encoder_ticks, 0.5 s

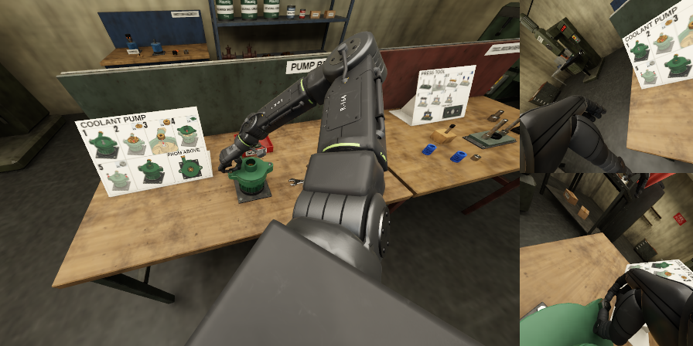R joints -30 115 -8 106 -12 25 86, 440 -370 118, 9 3 -100, 58 81 7, 6, tips 15 25 90, 15 51 92, 5 36 54, -8 33 49, -18 33 44. L joints 104 37 -91 105 69 -81 69, 559 102 305, 0 0 -100, -100 0 0, 81, tips 13 10 103, 18 -89 104, 3 -90 105, -11 -90 102, -24 -88 86. Torso joints 749. Base. Head -56 48. Camera 98 -67 598, 38 -56 -74, -83 -56 0
1703,3353,1962,3253,1914,2329,3021,6,15,25,90,15,51,92,5,36,54,-8,33,49,-18,33,44,3233,2473,1017,3239,2828,1128,2835,81,13,10,103,18,-89,104,3,-90,105,-11,-90,102,-24,-88,86,749,0,0,2048,1415,2589

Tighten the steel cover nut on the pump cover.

1738,3417,1908,3500,2235,1679,3382,0,15,33,86,17,40,86,5,37,53,-8,34,48,-18,34,43,3233,2473,1016,3238,2828,1129,2834,81,13,10,103,18,-89,104,3,-90,105,-11,-90,102,-24,-88,86,748,0,0,2048,1417,2589
